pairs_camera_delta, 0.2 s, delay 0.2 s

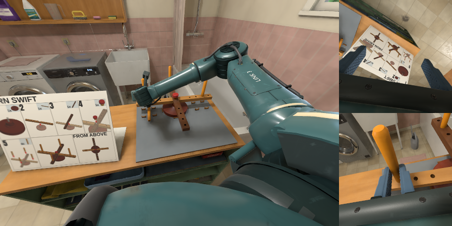R -130 -105 613, -18 -22 96, 98 -14 15, 16. L -351 -61 70, 0 73 69, -87 34 -36, 110. Base. Head -29 43. Camera 495, 0 -73 -69

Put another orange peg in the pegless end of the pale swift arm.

R: position x=+0 y=+7 z=+7 grip=-9 | base forward=+0 left=+0 turn_left=+0.0
